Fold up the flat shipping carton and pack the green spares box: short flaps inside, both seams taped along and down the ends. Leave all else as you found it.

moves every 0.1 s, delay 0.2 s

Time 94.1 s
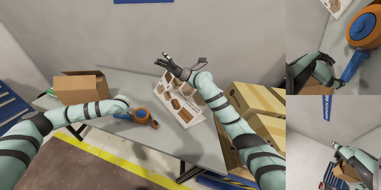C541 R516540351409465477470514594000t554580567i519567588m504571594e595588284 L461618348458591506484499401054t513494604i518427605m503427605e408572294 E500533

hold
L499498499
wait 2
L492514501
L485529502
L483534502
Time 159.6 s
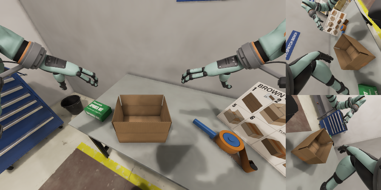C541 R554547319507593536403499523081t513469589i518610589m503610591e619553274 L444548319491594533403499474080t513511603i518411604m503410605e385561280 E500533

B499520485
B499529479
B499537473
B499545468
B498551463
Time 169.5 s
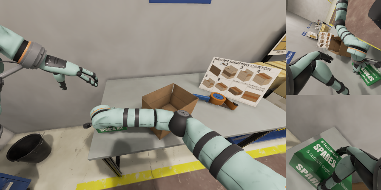C541 R456616329501600507486493599081t513488602i517596600m503595603e534573297 L444548319491594532403500474080t513511603i518411604m503410605e385560279 E500533

Rt500526503
R502498498t500526503i500484505m501488502
hold
R502498499t500527502i499482505m500486502
Rt500528502i499480505m500485502
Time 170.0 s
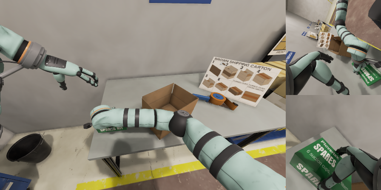C541 R456616328502600507486493599081t513490602i518596599m504595602e534573297 L444548319491594532403500474080t513511603i518411604m503410605e385560279 E500533

hold
R501494499
R501478499
R502460499
R502453499
R501452498e497474505
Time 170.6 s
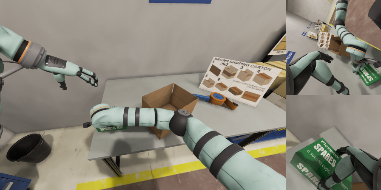C541 R456612328501600507486493599081t514491603i518597599m503596602e534572297 L444548319491594532403500474080t513511603i518411604m503410605e385560279 E500533

R500452498e496472504
R501452498500499500500
R504452498500496500500t498527502
R507452498500491500500
R514455499500483500500
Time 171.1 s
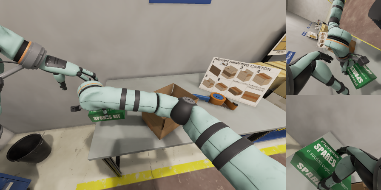C541 R456587328501600507486493599081t514491603i518597599m503596602e533558300 L444548319491594532403500474080t513511603i518411604m503410605e385561279 E500533

R521459500499477499500e528485508 Li503498500
R524473500499473499500e535493508 Li501499500
R525486498499471500500
R525493498499470500500
R525495498500469499500
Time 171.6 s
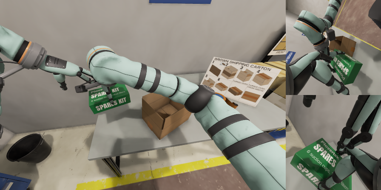C541 R465566328499600507452493588081t513491603i518597599m503596602e546550304 L444548319491594532403500474080t513510603i517411604m503410605e385561280 E500533

R525496498500469499500
R524496497499470500500
R525495498499470500500i499479506m501484503
R525495499499469499500e510512497
R525496499499469499500
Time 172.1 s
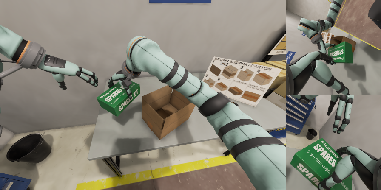C541 R478563328496600505412494546081t513491603i518597599m503596602e560558304 L444547318491594532403500474080t513510603i518411604m503410605e385560279 E500533

R523497498499472500500
R515498498500483500500
R506498499500494500500
hold
hold
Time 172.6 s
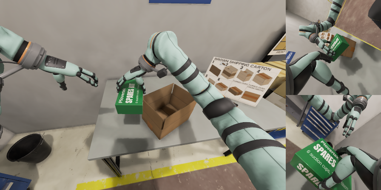C541 R489562328494600503400494498081t513491603i518597600m504596603e565562303 L444548319491594532403500474080t513510603i518411604m503410605e385561279 E500533

hold
hold
B500498501
Rt500526502m500483502 B501492506
B502483512
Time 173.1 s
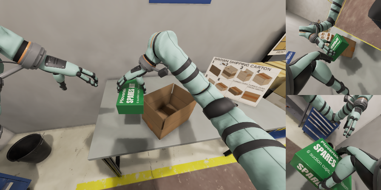C541 R490562328494600502400494497081t513491603i518597600m504596603e565562303 L444548319491594532403500474080t513510603i518411604m503410605e385561279 E500533

B502474518
B503466524
B504459529
R502498499 B505452534
B506446539
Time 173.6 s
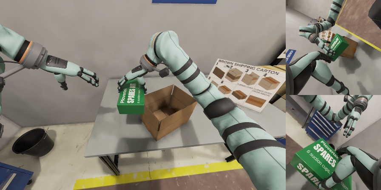C541 R491562328494600502400494497081t513491603i518597600m503596603e565562303 L444548319491594532403500474080t513510603i518411604m503410605e384560281 E500533

B507441542
B508437544
B508434547
B508433548
B509432548
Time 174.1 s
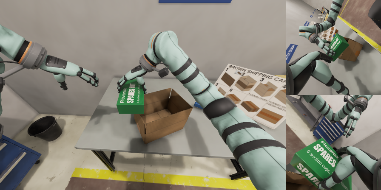C541 R490562329494600502400494497081t513491603i518597600m503596603e564562302 L444548319491594532403500474080t513510603i518411604m503410605e383561282 E500533

B508434547
B508436545
B507439543
B507443541
B506448537
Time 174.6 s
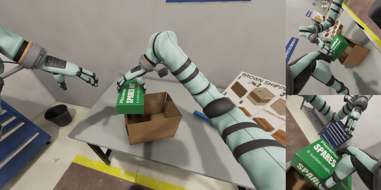C541 R490562329494600502400494497081t513491603i518597600m503596603e563562302 L444548319491594532403500474080t513510603i518411604m503410605e382561281 E500533

B505454532
B504461527
B503470521
B502478516
B501487510
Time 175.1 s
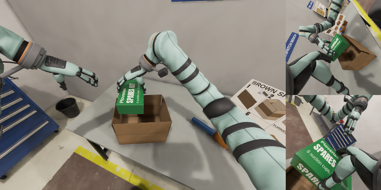C541 R489562328494600502400494497081t513491603i518597600m503596603e563562303 L443548319490594532403499474080t513510603i518411604m503410605e383561280 E500533

hold
hold
hold
hold
hold
